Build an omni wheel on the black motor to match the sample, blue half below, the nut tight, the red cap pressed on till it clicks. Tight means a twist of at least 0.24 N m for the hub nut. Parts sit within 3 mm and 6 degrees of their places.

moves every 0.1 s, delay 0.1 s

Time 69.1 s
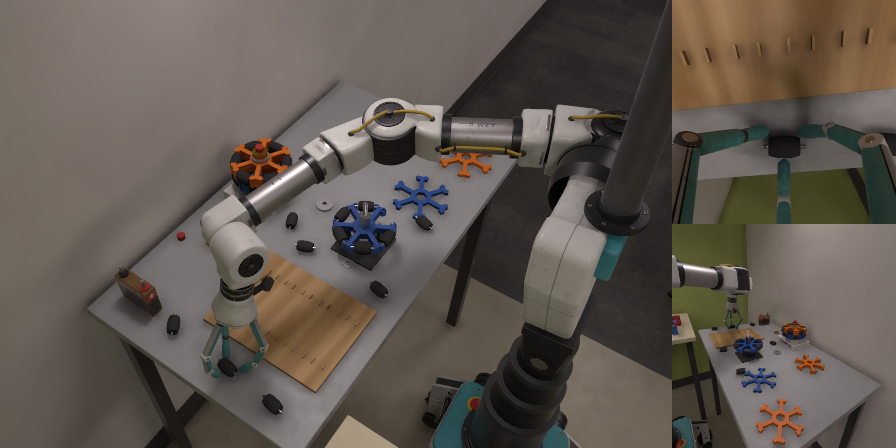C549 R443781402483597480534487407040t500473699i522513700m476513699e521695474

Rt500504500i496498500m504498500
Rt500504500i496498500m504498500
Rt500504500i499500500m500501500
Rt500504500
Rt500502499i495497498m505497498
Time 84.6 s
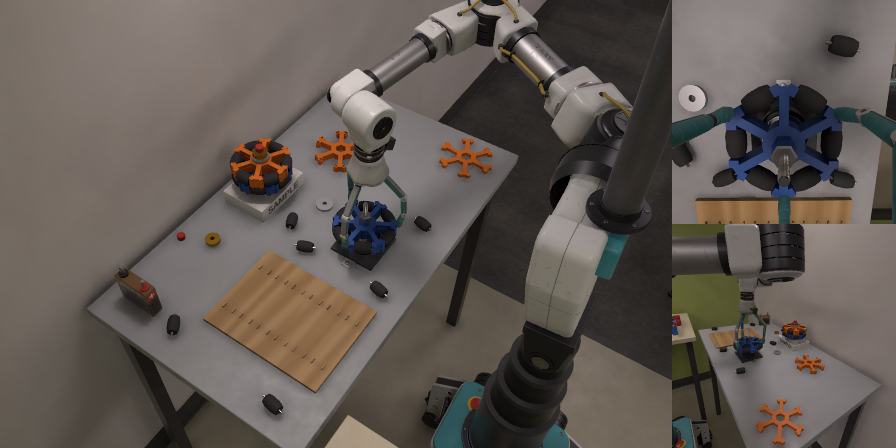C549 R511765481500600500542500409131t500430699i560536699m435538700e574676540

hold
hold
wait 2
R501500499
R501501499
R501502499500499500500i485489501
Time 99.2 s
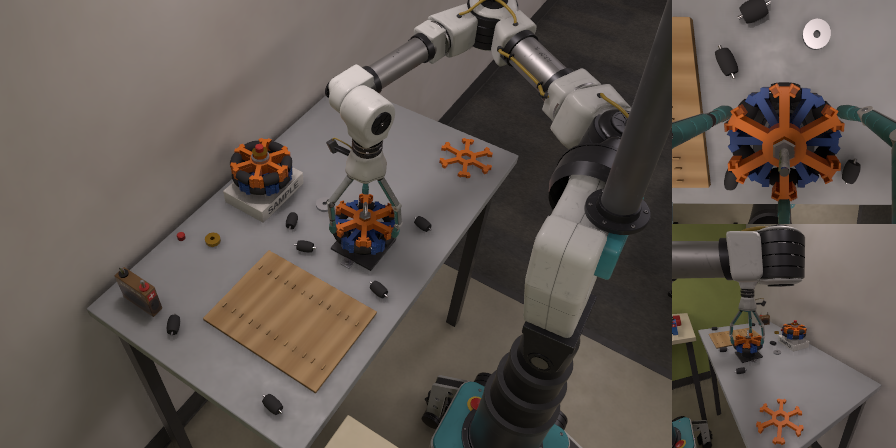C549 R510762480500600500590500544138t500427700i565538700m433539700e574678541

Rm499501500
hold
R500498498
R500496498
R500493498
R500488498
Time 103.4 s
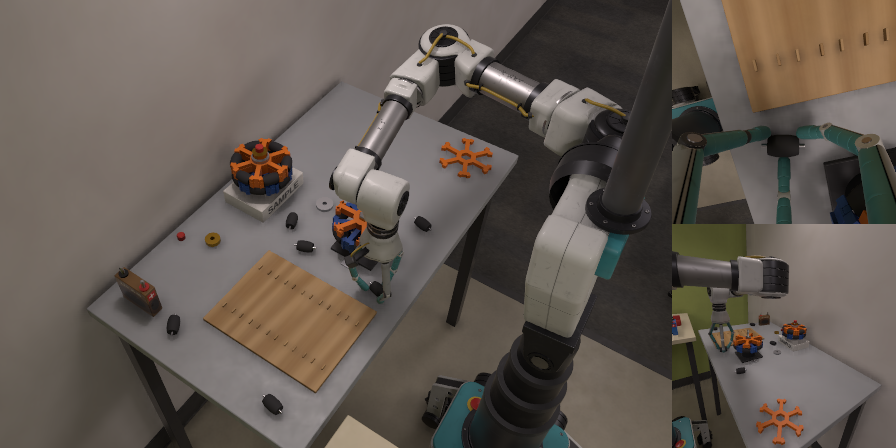C549 R517781446500600500478500598033t500476700i520511700m480511700e550689525

Rt500502499i497499499m503498499
Rt500506498i492496497m508495497
Rt500505498i493497497m507496497
hold
hold
R501487499t500504499
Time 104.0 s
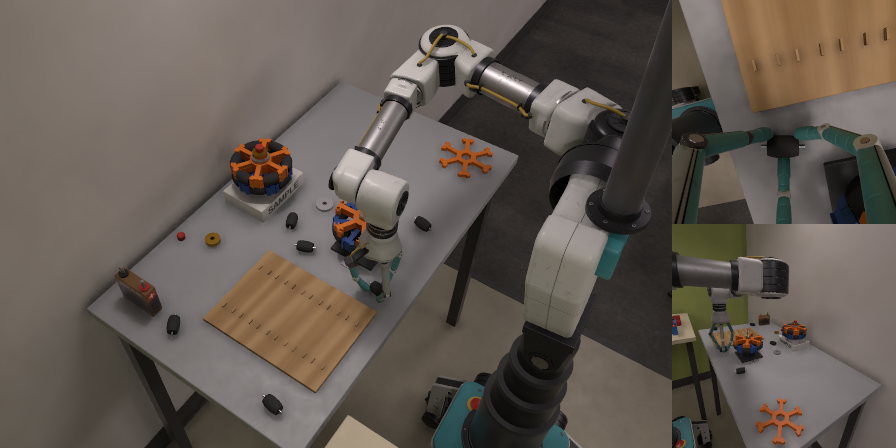C549 R516781446500600500478500598030t500478699i518510699m481511699e550690525

R500472499501499499500e500481500
R498452499504496497500
R495439501507493494500
R488433510509490491500
R479437521511489490500
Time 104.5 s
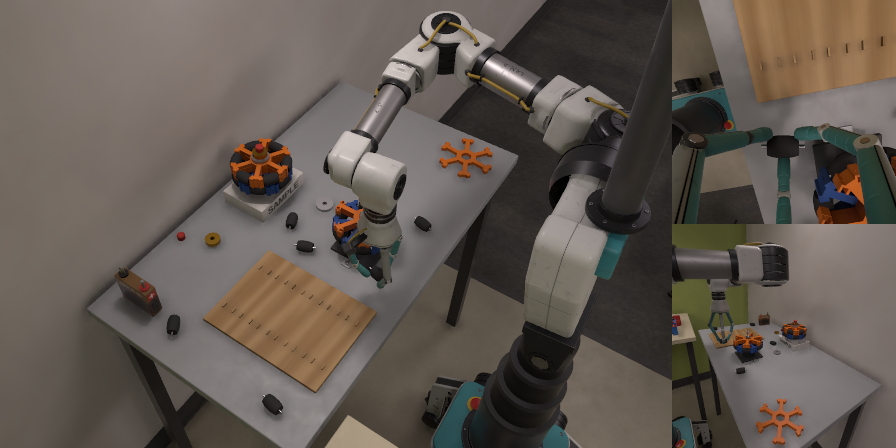C549 R516766447504600505473496596030t500478699i518510699m481511699e549681524

R469456536511488490500t500505499i493498498m509495497
R462478545511489491500t500504499i494499499m508496498
R466501542509491493500
R474514533507494495500t500505499i493498498m509495497
R486514518t500504499i493498498m508495497
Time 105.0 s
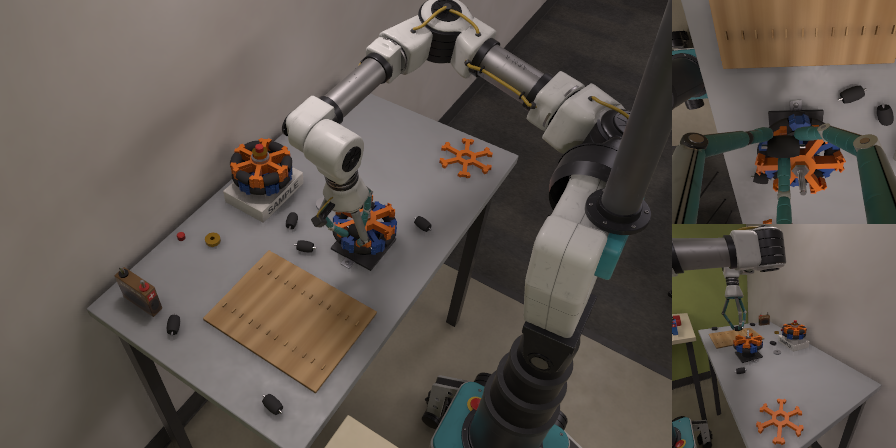C549 R504753463514597520458488590030t500479699i518510699m481511700e546671519

R494508508t500503499
R498502501m507496498
R500500499501500501500i494499499
Rm508496498
hold
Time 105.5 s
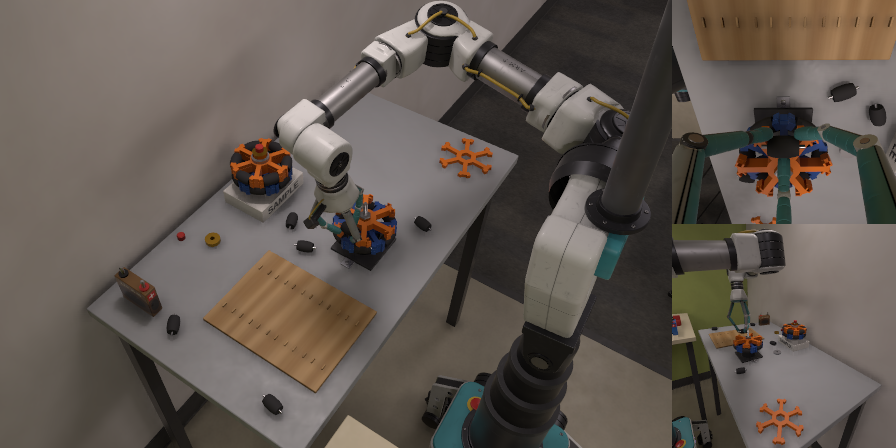C549 R501756467515596523456486589030t500479699i518510699m481511699e545673519

hold
R500501498500499500500
R500502498
R500503498
R500503499
R501504499
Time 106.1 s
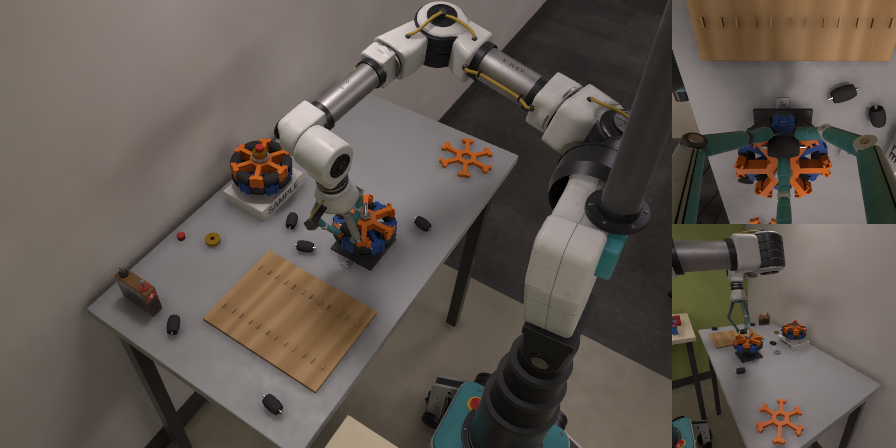C549 R501757467515596523456486588030t500479699i518510700m481511699e545673519

R501504499
R501505499
R500506498
R500506498
R500506498
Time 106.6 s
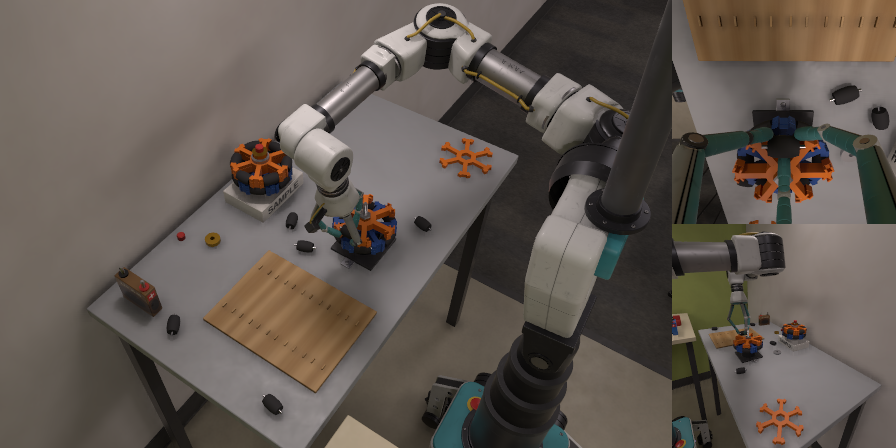C549 R501759467515596523456486588030t500479699i518510700m481511699e545674519

R500505499
hold
R500501499
Rt500502500m509495497
hold
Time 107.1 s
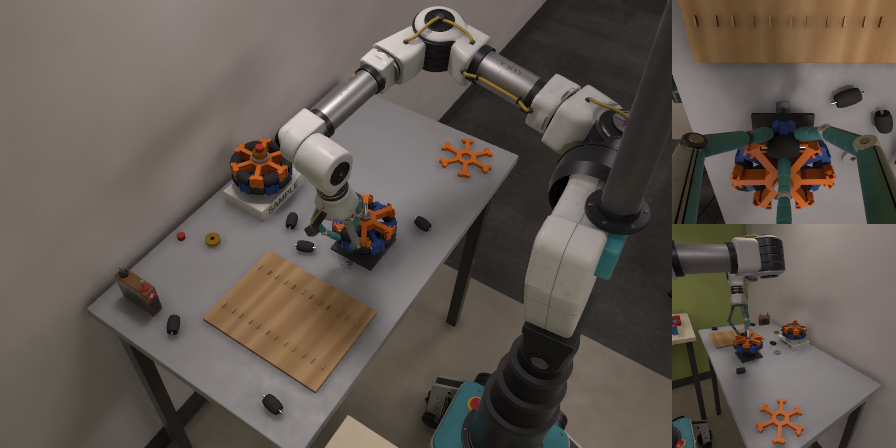C549 R501761467515596523456486588030t500479699i518510700m481511699e544675518

hold
Rt500502500i497500499m504498499
Rt500500499i500501500m500501500
Rt500499500i501501500m499501500
Rt500498500i501501500m499501500
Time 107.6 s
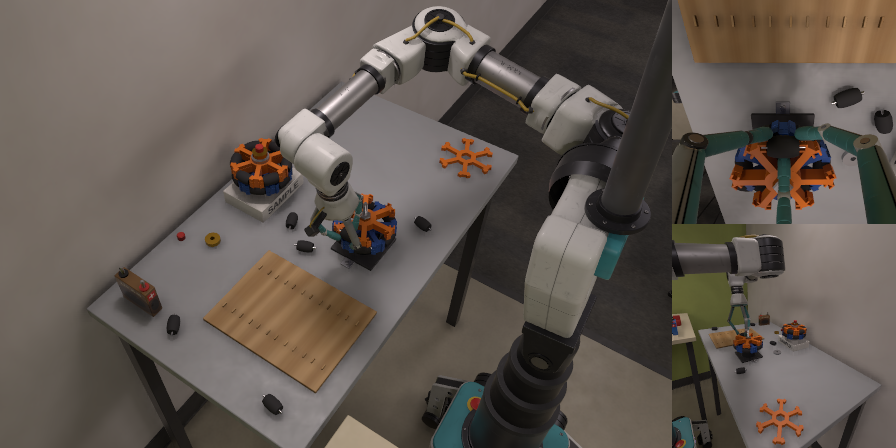C549 R501761467515596523456486588032t500478699i519511700m480512699e544675518

Rt500497500i502501500m498501500
Rt500497500i503502500m498501500
Rt500495500i506503500m495502500
Rm496502500
hold
hold
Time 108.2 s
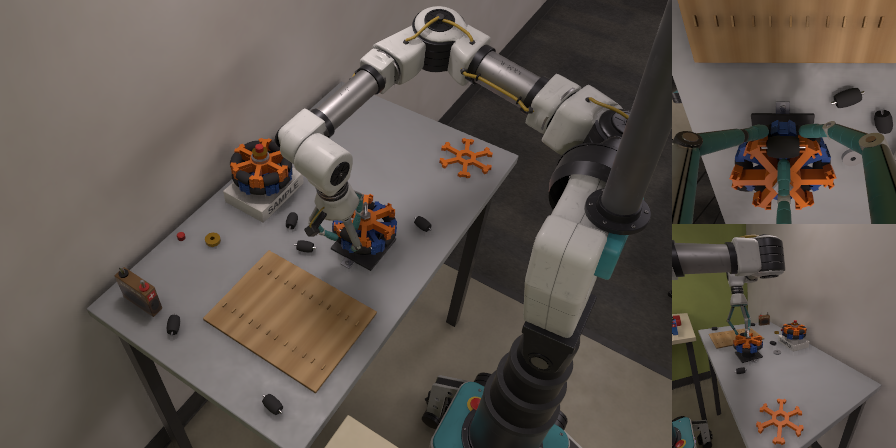C549 R501761467515596523456486588044t500472699i524514700m475514700e544675518

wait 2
R493488498499499500500t500494500i505503500m495503500
R484480500498497501500t500490500i508505500m492505500
R467480507494490503500t500492500m493504500e504493503
R455491516490483506500e509502510
R448507524486479507500e512514515
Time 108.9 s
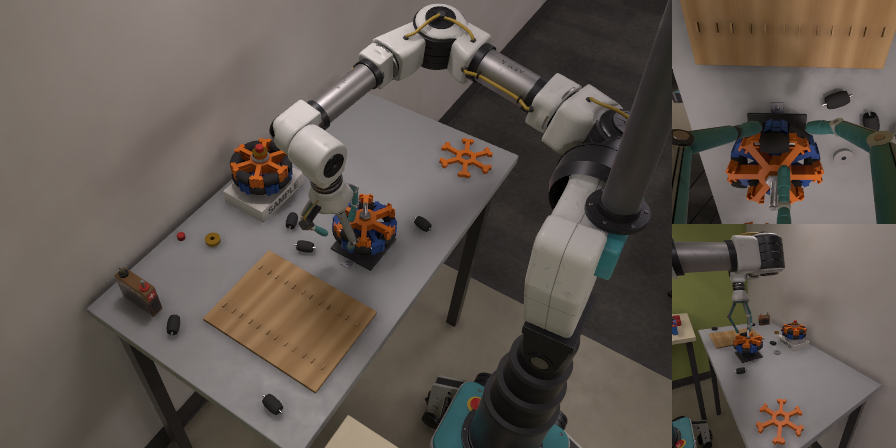C549 R496757467513597521452487587062t500462699i532519700m468519700e544674518

R450522526484478507500
R464535520486480506500
R478541512488483505500
R491531504493489504500
R497517501
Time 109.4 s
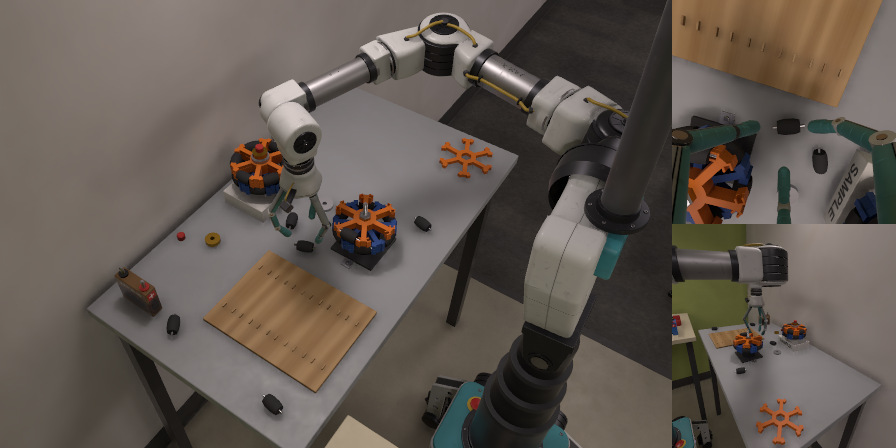C549 R478766475502600503430499571064t500462699i533519700m467519700e548683524

hold
hold
hold
R500506499t500502500i497498500m503499500
R500513499t500505500i496497500m504497500
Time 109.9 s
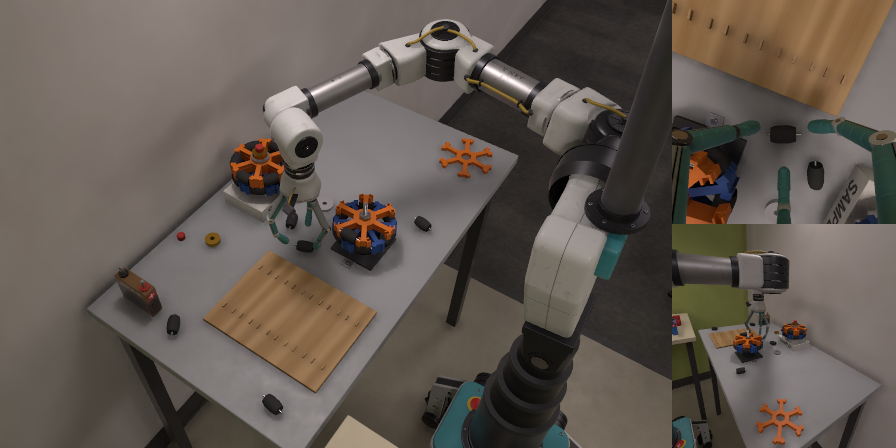C549 R477771475500600500427500568064t500462699i533519700m467519700e550686525

R500521499i496497500m504497500
R500523498t500505500i495497500m504497500
R500520498t500504500i495498500m505498500
R501515498t500504500i495498500m505498500
R501508499t500504500i495497500m505498500
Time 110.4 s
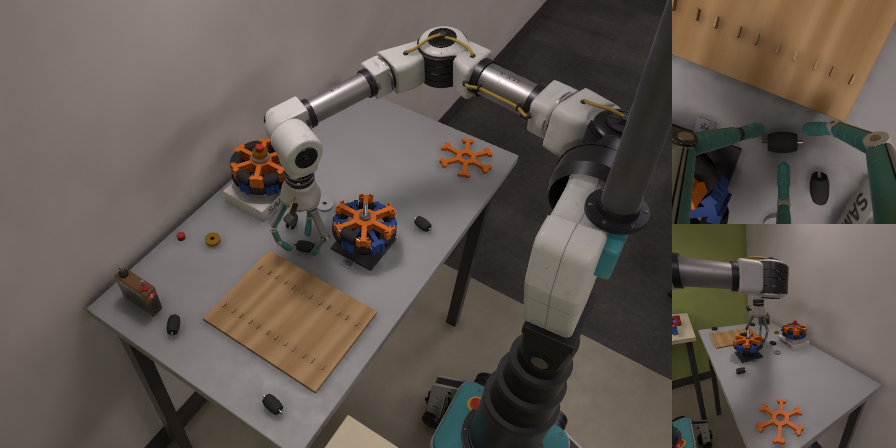C549 R477779475500600500427500568050t500469699i527515700m473515700e549690524

Rt500504500i495497500m504497500
Rt500504500i495497500m504497500
Rt500504500i495497500m504497500
Rt500504500i495497500m505498500
Rt500504500i495497500m505498500
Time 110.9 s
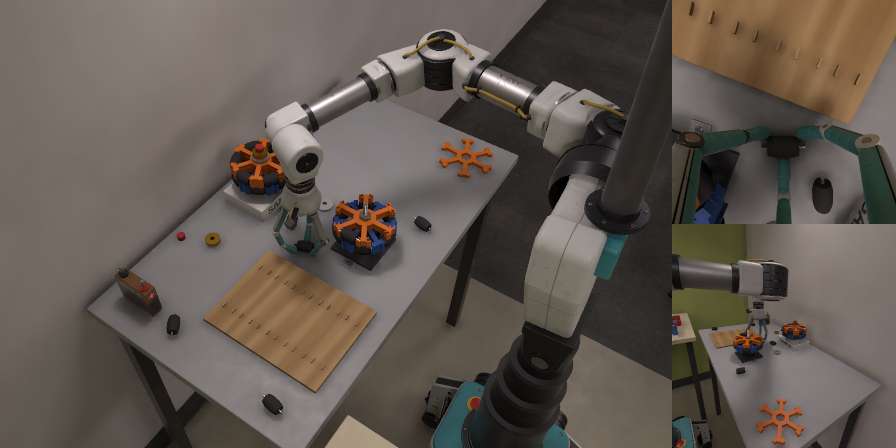C549 R477781475500600500427500568034t500475699i519511700m479512700e549691524

Rt500504501i500500499m501500500
Rt500501500i496498499m503498499
R500499499t500505498i491495497m509495497
Rt500506497i488494496m511493496
R500492499500499500500i490496497
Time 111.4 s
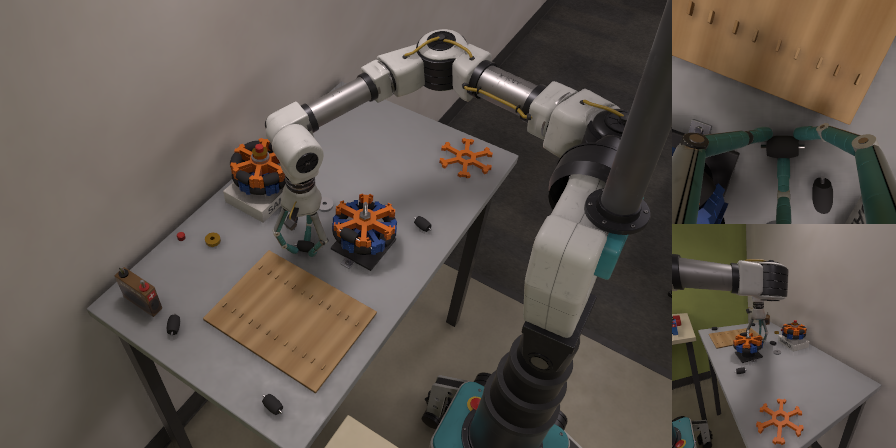C549 R477781475500600500427500568029t500479699i517509700m480511700e549691524

R500480498m511494497
R502462497502494499500m511495497
R506445496506487499500
R516435492509480499500
R531435488511475500500
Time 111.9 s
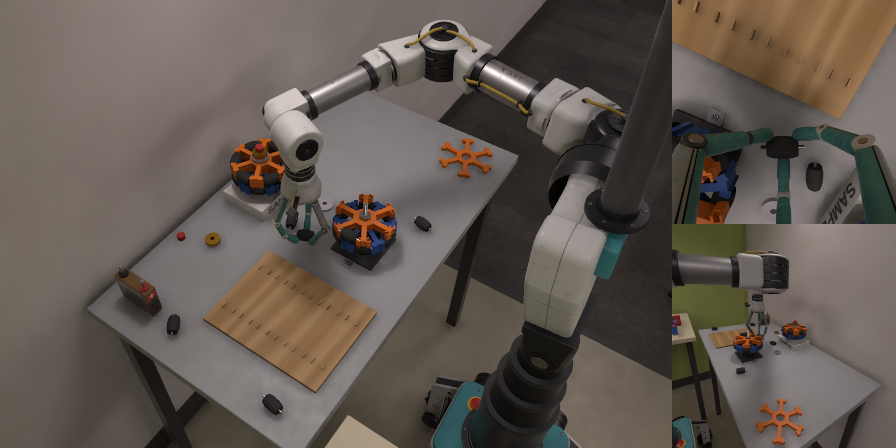C549 R478768475500600503421498561028t500479698i517509699m481511700e549686524

R549447484511474500500e514460507
R564465482512473500500e518467510
R573483480512474501500t500504499i491498498e519475511
R576496479511474501500e517482510
R569506481509477502500
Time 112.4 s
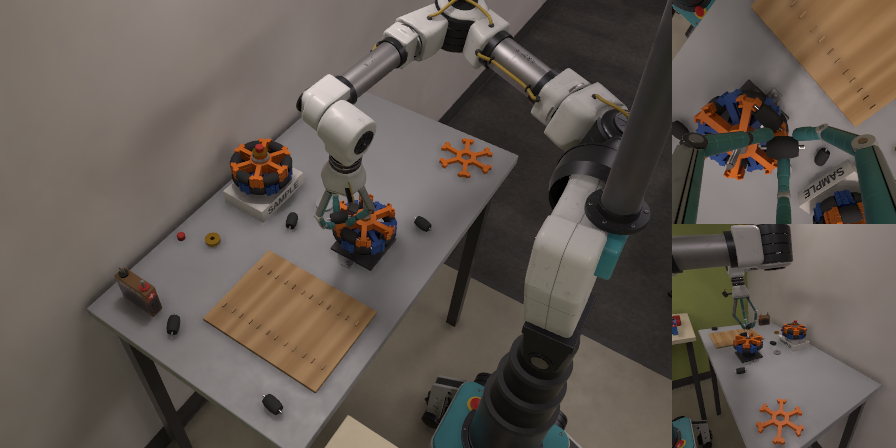C549 R499751469494598519404488527028t500479698i517509699m481511700e554670527

R555514484507483501500
R537516489504490500500
hold
R507505497
Ri490499498
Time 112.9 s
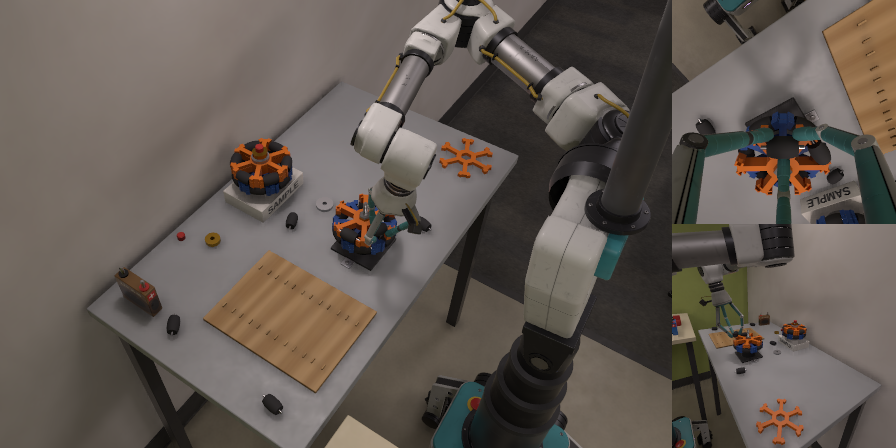C549 R517756465487596525401485507028t500479698i517509699m481511700e557668528

hold
hold
hold
R500500498500499500500
R500501498
R500503498
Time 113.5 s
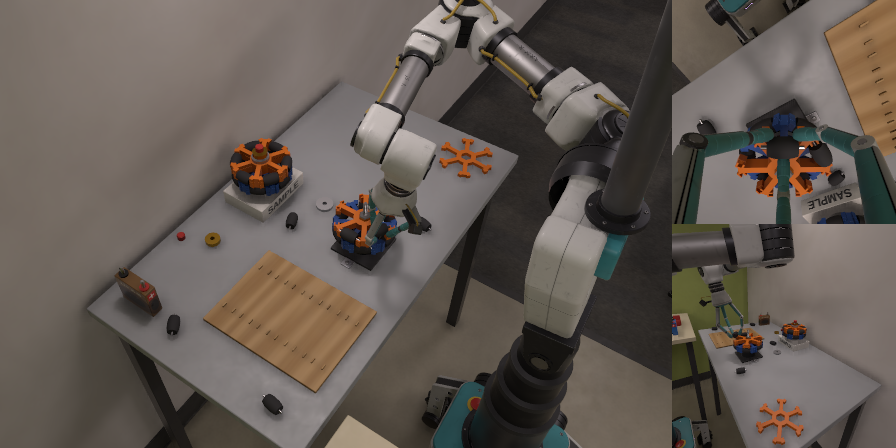C549 R517756465488596525401486507028t500479698i516509700m480511700e556669528

R500503498
R501504498
R501504498501500500500
R501505498
R500505498
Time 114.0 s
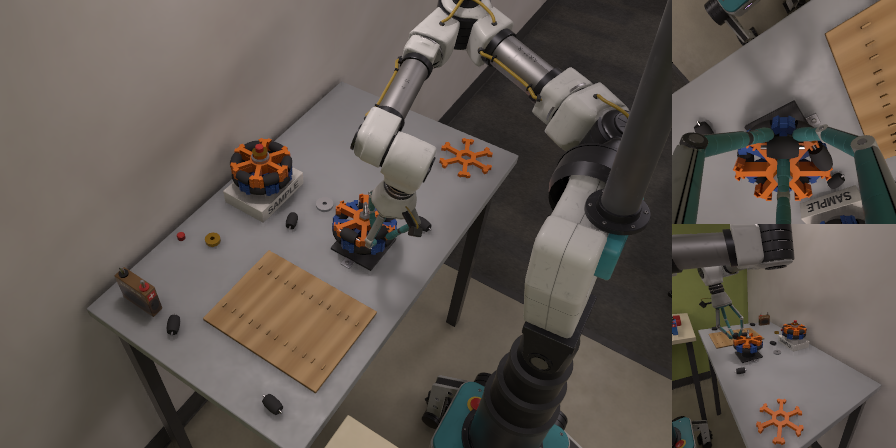C549 R517758465488596525401486506028t500479698i516509700m480511700e556670528

R500506499
R500506499
R500505499
R500504499
Rt500503499i491498497m512495496
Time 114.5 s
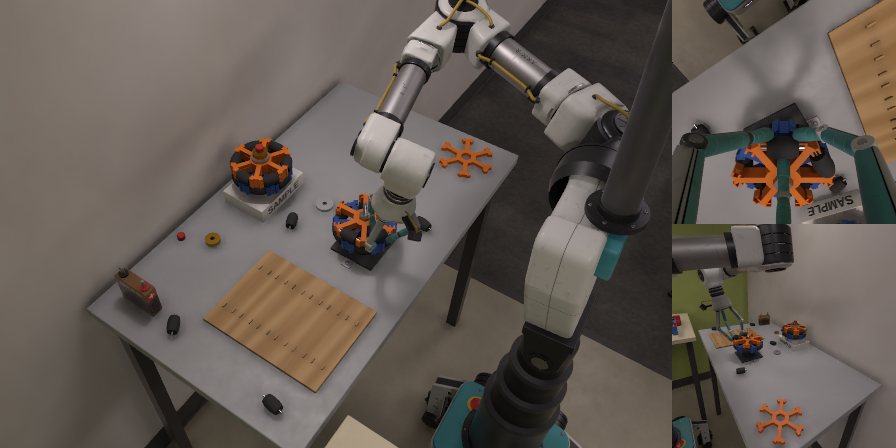C549 R517761465488596525401486506028t500479698i516509700m480511700e555671528

hold
hold
hold
Rt500502500i493499499m509497498
Rt500501500i498500499m503499499
Rt500499500i501500500m499500500
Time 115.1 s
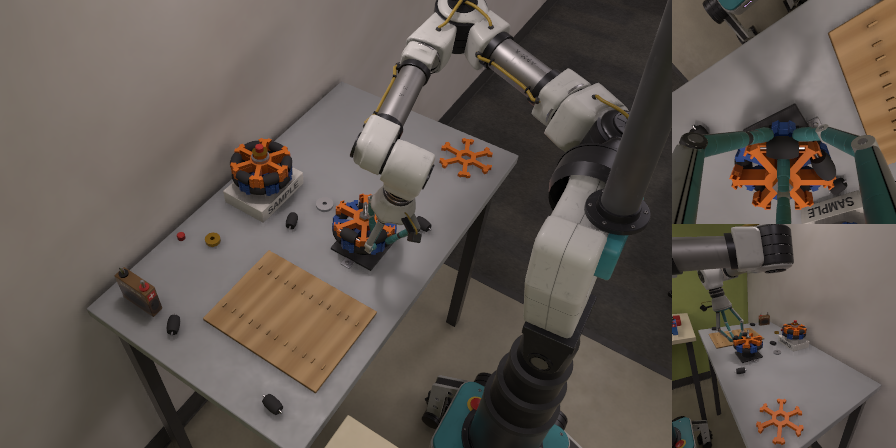C549 R517761465488596525401486506029t500479698i516509699m480511700e555671528

Rt500499500i501501500m499500500
Rt500498500i501501500m499501500
Rt500497500i502502500m498501500
Rt500494500i506504500m495503500
Ri507504500m496503500
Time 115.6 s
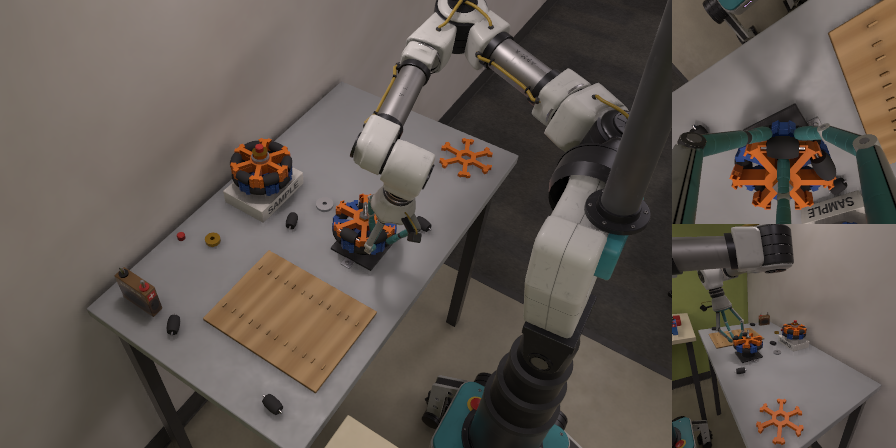C549 R517761465488596525401486506034t500477699i518510700m478512700e555671528

Rt500497501
Rt500499501
Rt500499501
Rt500499500
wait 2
R497484495499502500500t500495500i505503500m496502500
R491471492497506500500t500491500i508505500m493504500
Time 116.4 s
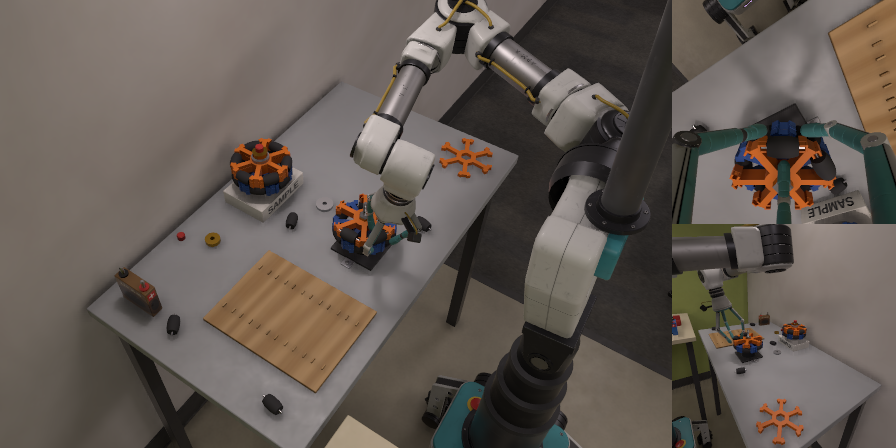C549 R517761465488596525401486506046t500471699i525514700m474515700e555671528

R472469492494515501500
R453478496490524502500
R438492503488530503500
R434501512487533505500e498516502
R439506525488533507500e505516507
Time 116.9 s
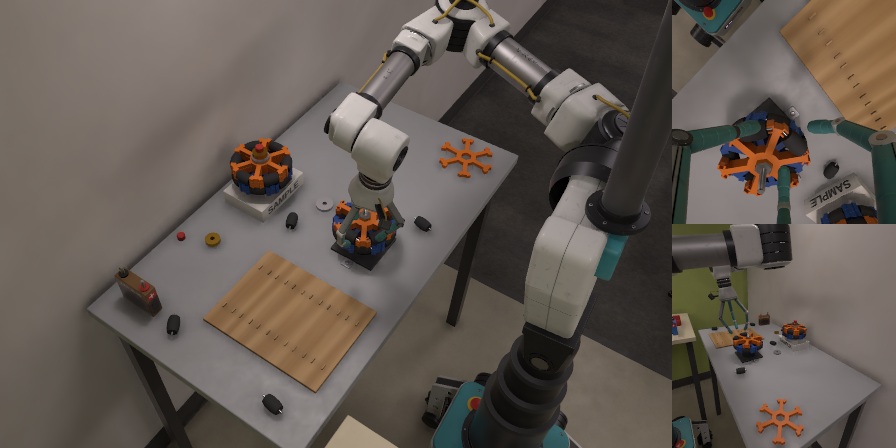C549 R505753463492598518405486529063t500462699i533519700m467519700e554670527

R446508537488533508500
R457508550489533509500
R466510558490533510500
R472516560492533512500
R475525555493532512500
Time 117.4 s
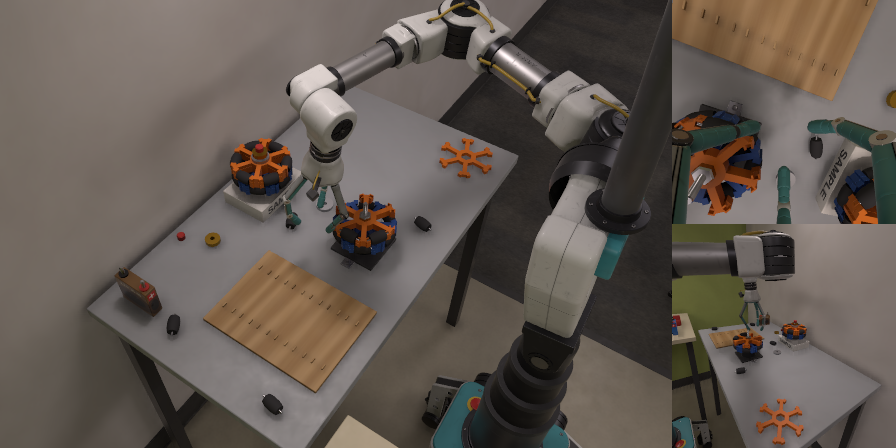C549 R483756478488599506432487572063t500462699i533519700m467519700e559677532

R478536541494529511500
R482542525495524509500
R489533511498515507500
R495517503500508504500
R499504500
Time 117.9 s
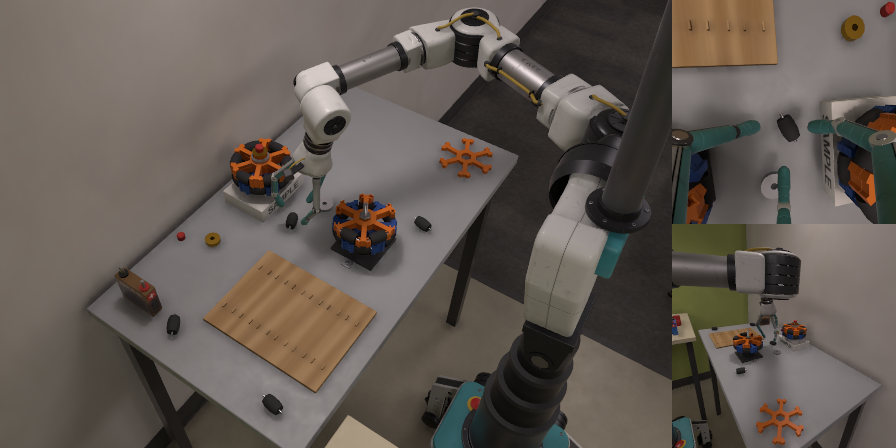C549 R473770494476597504466488593063t500462699i533519700m467519700e566687537

hold
hold
R498506499t500505500i496497500m505497500
R497513499500499500500
R495520499t500505500i496497500m505497500
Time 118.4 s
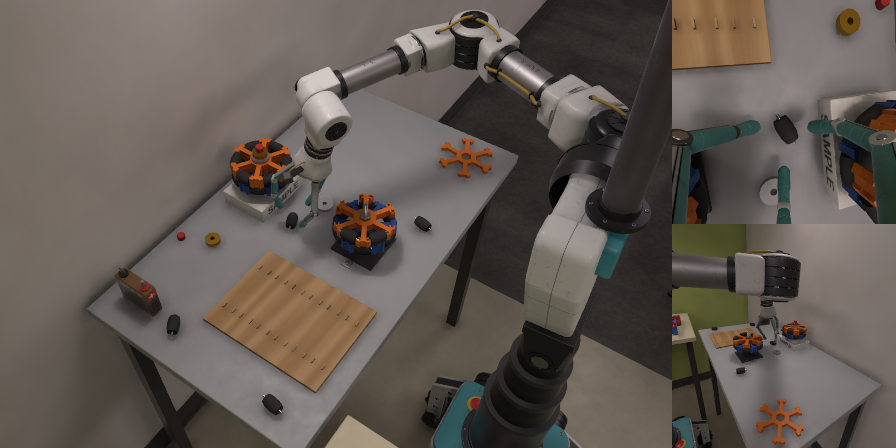C549 R472772495475597505469487594062t500463699i532519700m468518700e566688537

R494523500t500505500i495498500m505497500
R495519500t500505500i495498500m505497500
R496514500t500505500i495498500m505497500
R498507499t500505500i496497500m505497500
Rt500505500i496497500m505497500
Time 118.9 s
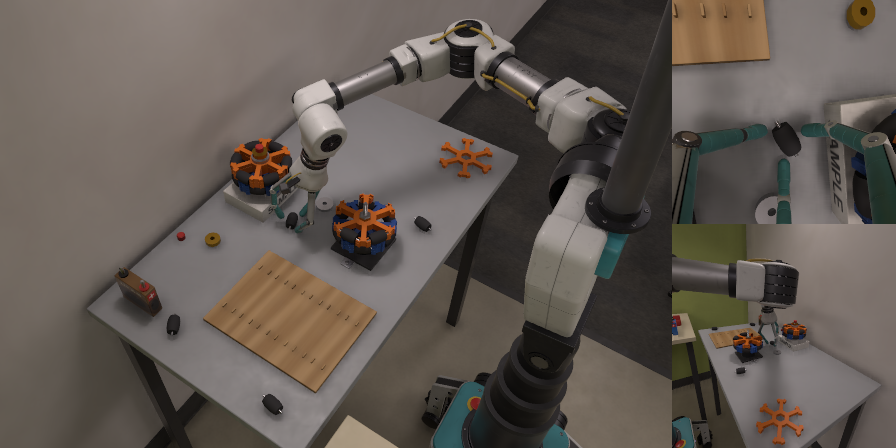C549 R470780495475597505468487594043t500472699i525515700m477513700e564692536

Rt500505500i496497500m505497500
Rt500505500i496498500m505497500
Rt500505500i495498500m505497500
Rt500505500i499500500m501499499
Rt500502499i496498498m504498498
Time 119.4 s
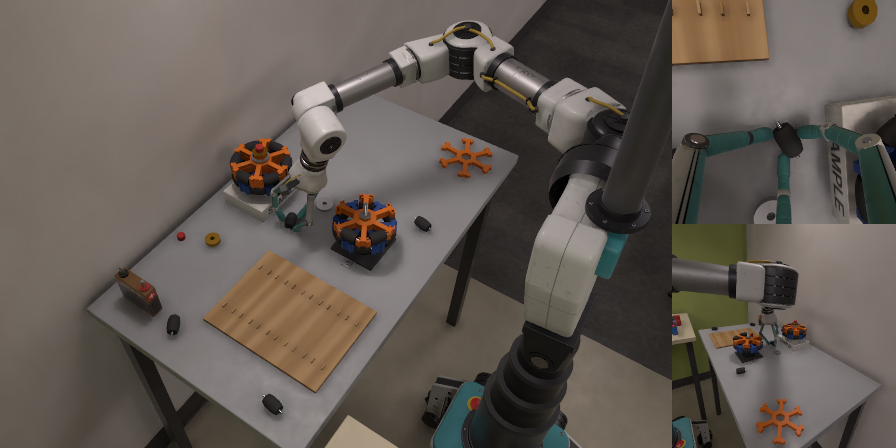C549 R470781495475597505468487594030t500479700i521512700m483510700e564693535

Rt500505498i490494497m510495497
Rt500505498i489493496m511495497
Rt500506498
R501491499m508498497
R501478499i490495497e502488502
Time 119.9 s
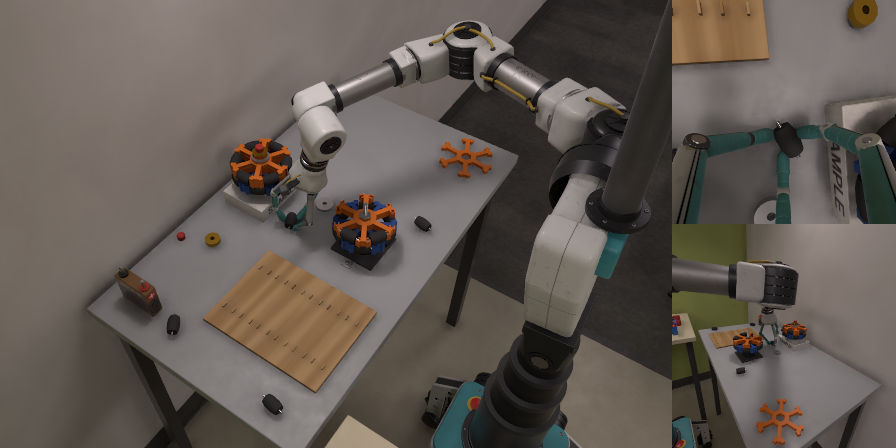C549 R470781495475597505468487594027t500481699i520511699m485508699e564693535

R505459500500499500500m509498498e508479506
R514443502500498500500i490494497e516471510
R531439506500497500500
R550447511500497501500
R567462512500497500500
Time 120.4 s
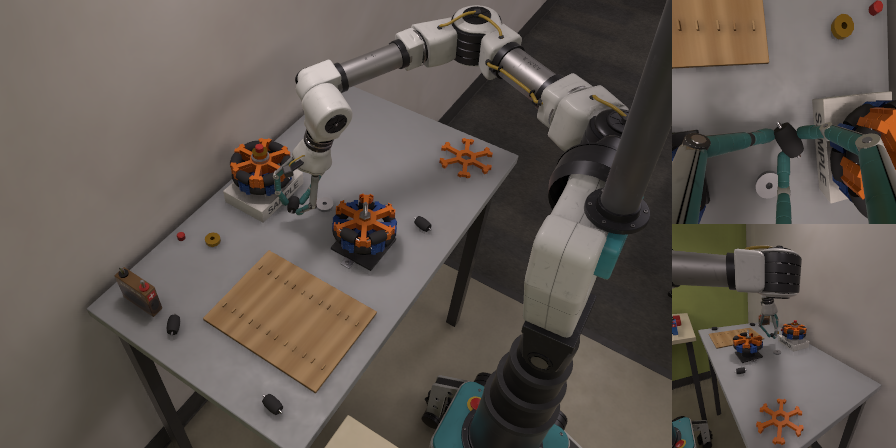C549 R474765496474597504466487593027t500482699i520511699m485508700e568684538

R578477508500497500500
R580485496500497500500
R579489480500497500500
R573490463501496499500e541494509
R566492450501496499500e523491504
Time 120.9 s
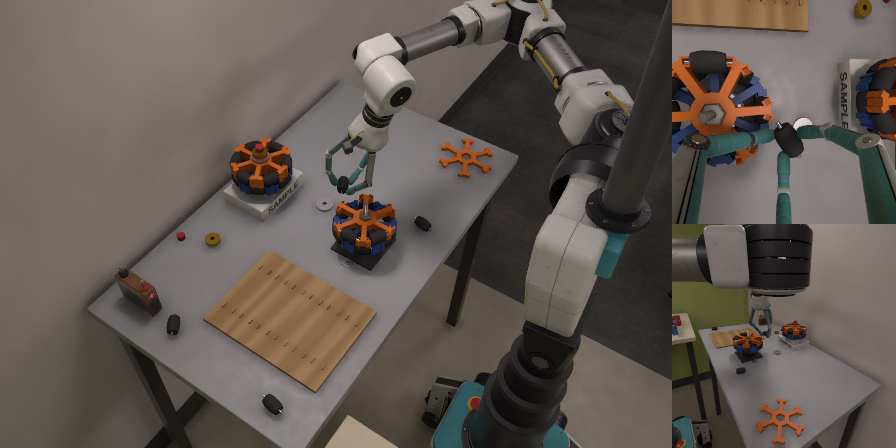C549 R504754498472596503463486592027t500482698i520511700m485508700e595680548

R555499448
R542508455500498499500t500504499m509499497
R528513469
R515510483
hold
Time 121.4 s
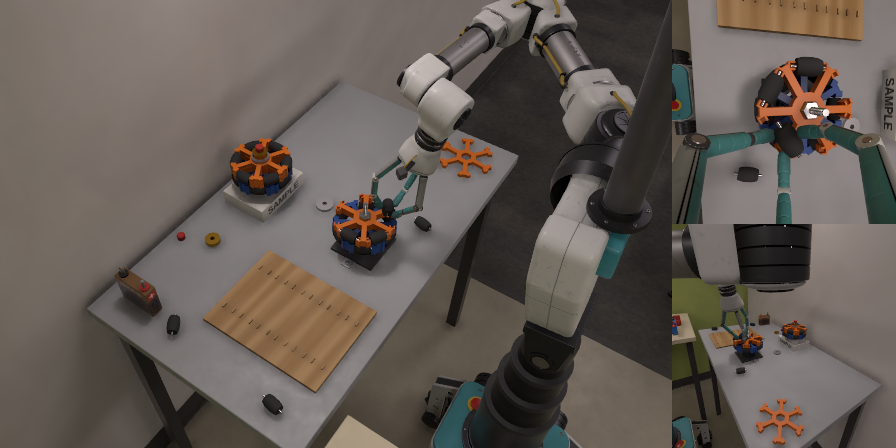C549 R526755480472596503459485590027t500482699i521511700m485508699e598678548

hold
hold
hold
hold
R501500499500501500500
R501501499499503500500m507499498
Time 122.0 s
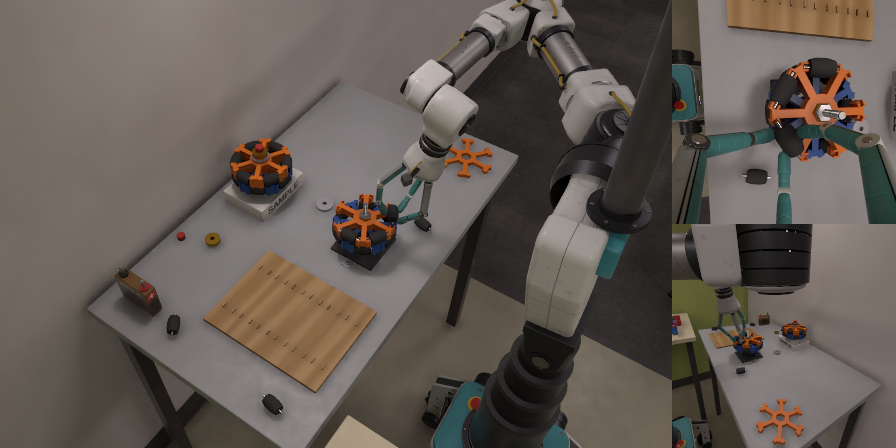C549 R527756479473596503459486590027t500482699i521511700m486509699e598679548

R501503499
R500503499
R500504498
R500504498
R501505498
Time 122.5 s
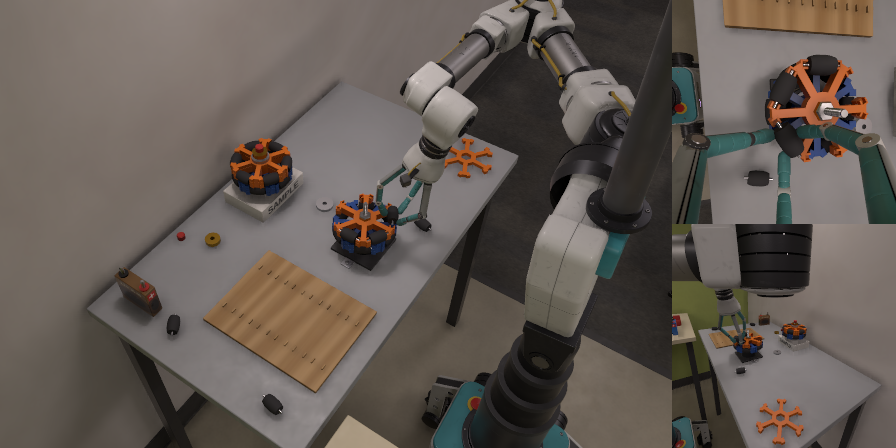C549 R527758479473596503461486591027t500482699i521511700m485509699e598680549

R501505498
R501506499t500503499i488495496
R500506499
R500505499
R500504498
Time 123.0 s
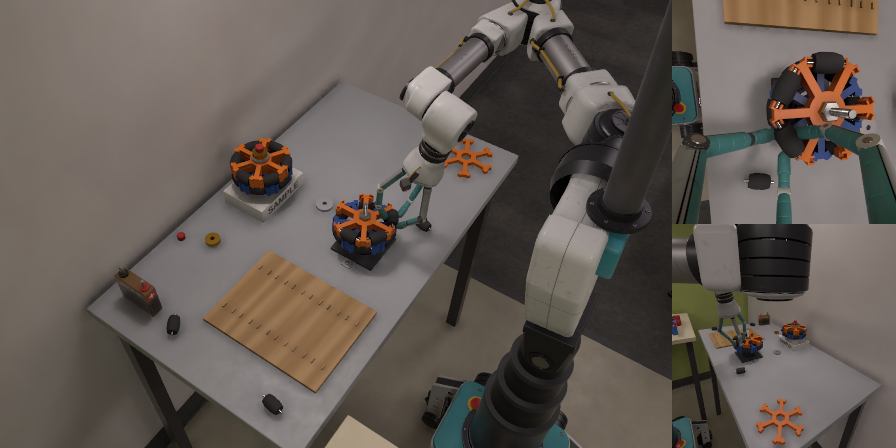C549 R527761479473596503461487591027t500481698i520512699m485509699e598681549

R500502498
hold
hold
hold
Rt500502500i494497499m504500499
Rt500501500i500500501m500500501
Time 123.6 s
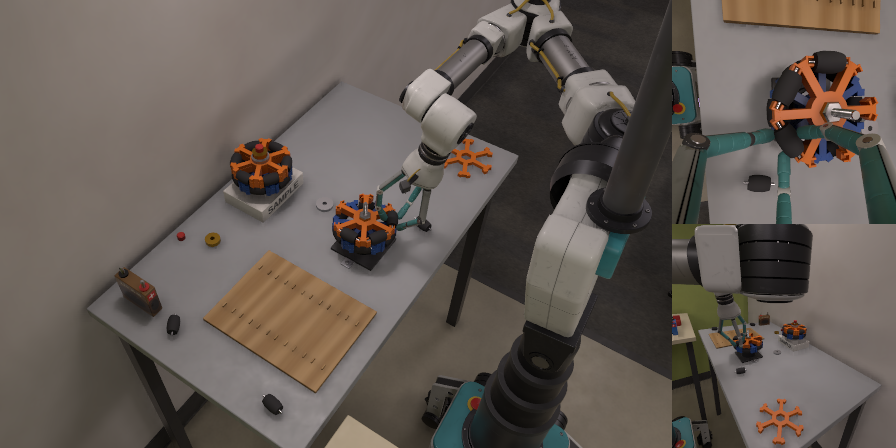C549 R527762479473596503461486591027t500481698i520512699m485509699e597682549

Rt500499500i501500500m499500500
Rt500498500i501501500m499501500
Rt500497500i501501499m498501499
Rt500497500i502501500m497502500
Rt500493500i505503499m492505500
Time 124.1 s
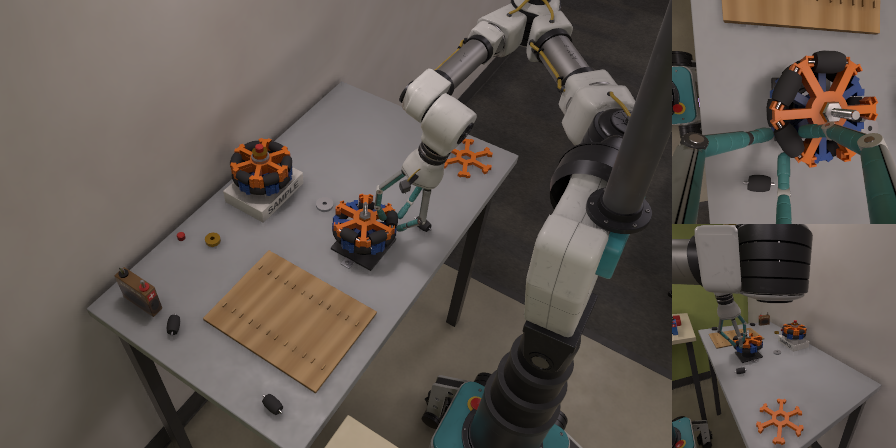C549 R527762479473596503461486591032t500479699i523513700m483509699e597682549

Rt500493501i504502500
Ri501501500m494504500
hold
Rt500499500
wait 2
R507489501t500494500i504502500m496502500
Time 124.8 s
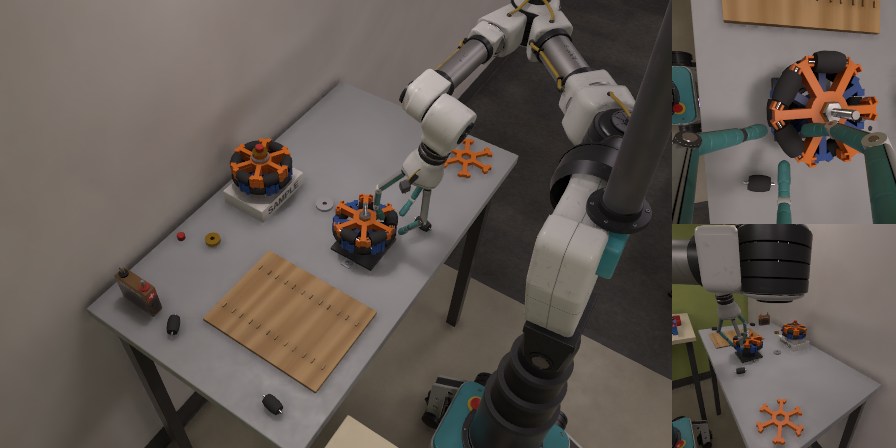C549 R527762479473596503461487591046t500471700i526515700m474515699e597682549

R514480505500501498500t500491500i508504500m492504500
R525480516500505494500i507504500m493504500
R534490526499510488500e539495504
R536509533497513484500e540505503
R534524533496514482500e534511502
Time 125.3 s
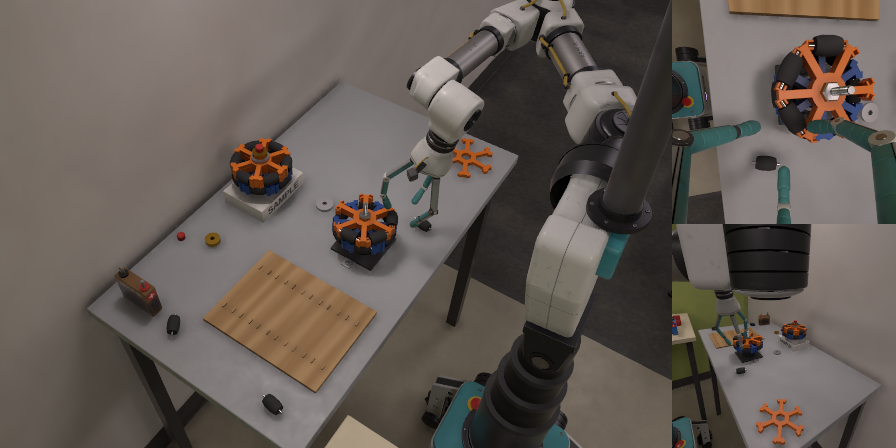C549 R534757483478598503465489593063t500462700i533519700m467519699e605680550

R523536523496512484500e518517502
R513539513497509487500e503516501
R505529504
R501515500500503496500
hold
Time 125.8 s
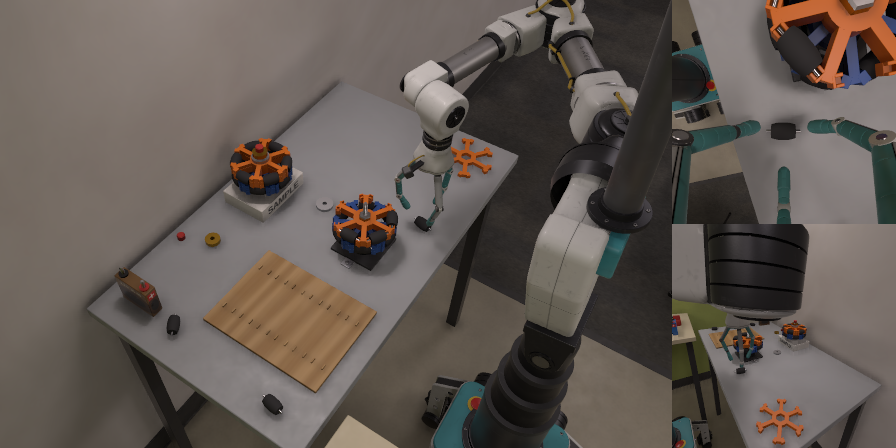C549 R545770493499600500478500598064t500462700i533519700m467519699e611685550

hold
hold
R499506498t500503500i498499500m502499500
R498514497500499500500t500505500i496498500m504498500
R498521497t500505500
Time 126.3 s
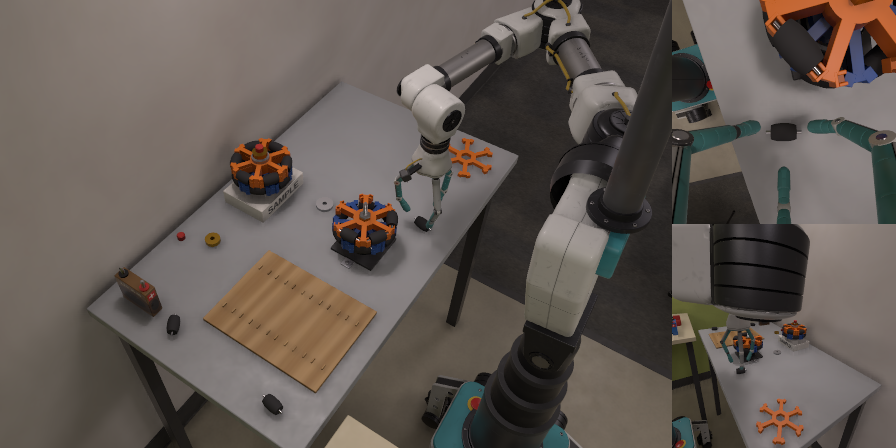C549 R545771493500600500480500598063t500463700i533519700m467519699e610685550

R498523498t500505500i496497500m504498500
R499520498t500505500i496497500m504498500
R500515499t500505500i496497500m504497500
R500508499t500505500i495498500m504497500
Rt500505500i495498500m504497500
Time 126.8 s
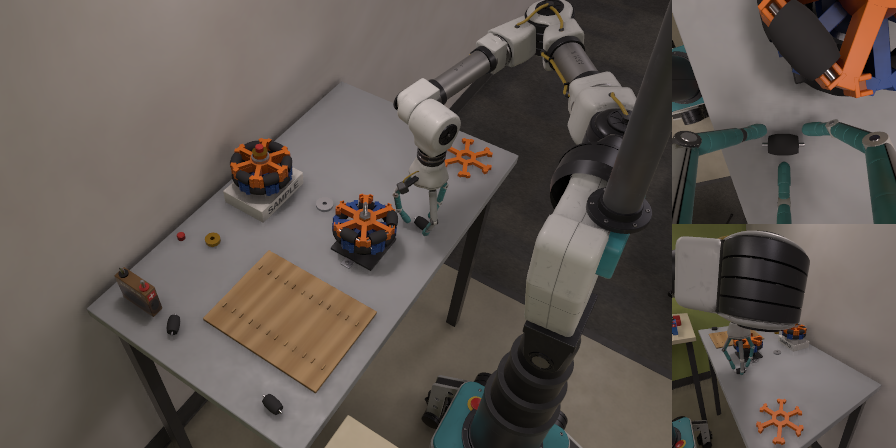C549 R544780492501600500479500598047t500471700i526515700m473516699e608689550

Rt500505500i495498500m504498500
Rt500505500i496497500m504498500
Rt500505500i496497500m504498500
Rt500505500i496497500m504498500
Rt500501500i496498500m501500500
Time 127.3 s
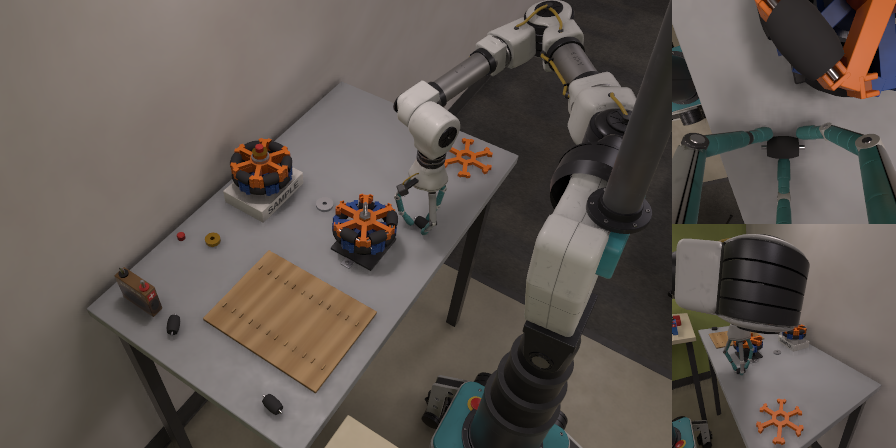C549 R544781492500600500479500598032t500479700i519511700m479512699e608690550

Ri495498500
Rt500504499i497498499m504497499
Rt500509498i492496497m510494497
Rt500507498m509495497
Rm509495497
